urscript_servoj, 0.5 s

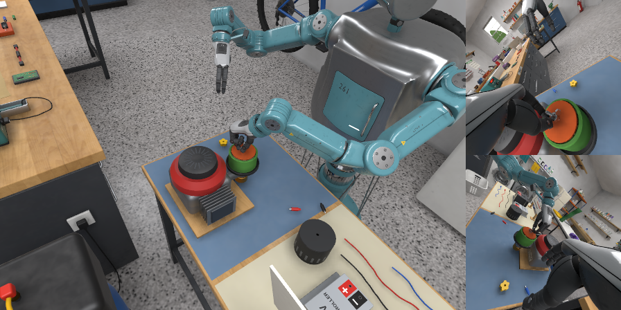R joints 36 54 1 111 86 -92 -23, 454 -323 255, 7 8 -99, 62 78 10, 76, tips 15 1 125, 21 93 126, 4 93 126. L joints 72 2 -54 70 63 -75 -17, 544 -76 182, 0 0 -100, -33 94 0, 0, tips 16 -41 124, 16 -57 125, 7 -44 65. Torso joints 310. Base. Camera 965 438 846, -42 -55 -72, -82 57 4
servoj([0.6215, 0.9367, 0.0253, 1.9386, 1.5038, -1.5987, -0.3942]) # right
rq_move(52) # right
set_thumb([0.015, 0.001, 0.125]) # right
set_index([0.021, 0.093, 0.126]) # right
set_middle([0.004, 0.093, 0.126]) # right
servoj([1.2578, 0.0323, -0.9404, 1.2266, 1.0992, -1.3082, -0.3027]) # left
rq_move(255) # left
set_thumb([0.016, -0.041, 0.124]) # left
set_index([0.016, -0.057, 0.125]) # left
set_middle([0.007, -0.044, 0.065]) # left
set_torso([0.310])
set_base([0.000, 0.000, 0.0000])

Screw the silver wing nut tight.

servoj([0.6224, 0.9365, 0.0246, 1.9379, 1.5037, -1.5989, -0.3943]) # right
rq_move(53) # right
set_index([0.021, 0.092, 0.126]) # right
servoj([1.2574, 0.0316, -0.9409, 1.2242, 1.0989, -1.3069, -0.3043]) # left
rq_move(0) # left
set_thumb([0.015, 0.034, 0.108]) # left
set_index([0.021, -0.127, 0.109]) # left
set_middle([0.004, -0.126, 0.110]) # left
